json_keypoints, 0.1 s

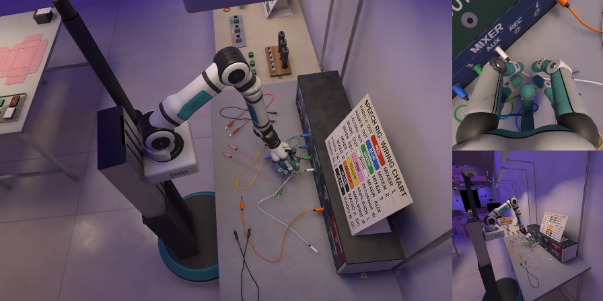R 562 -82 929, 38 -50 -78, -85 15 -51, 26, tips 0 -25 147, 24 -8 147, 11 15 147, 12 -17 93, -17 -5 147. Base. Camera 264 -729 2225, 2 54 -84, 96 -23 -13
{"arm": {"points": [517.0, -21.3, 1022.6, 582.0, -85.4, 941.3, 542.6, -78.3, 917.5], "thumb": [0.0, -24.7, 146.6], "index": [23.8, -8.0, 147.2], "middle": [10.7, 15.0, 146.5], "ring": [12.0, -16.8, 93.0], "little": [-17.3, -5.2, 146.8]}, "base": [0.0, 0.0, 0.000]}

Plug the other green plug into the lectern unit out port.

{"arm": {"points": [529.8, -13.4, 1023.8, 575.5, -90.8, 941.0, 539.0, -73.9, 918.0], "thumb": [0.0, -24.8, 146.6], "index": [24.1, -8.0, 147.7], "middle": [10.2, 15.1, 146.6], "ring": [11.9, -16.7, 93.0], "little": [-17.6, -5.2, 147.0]}}
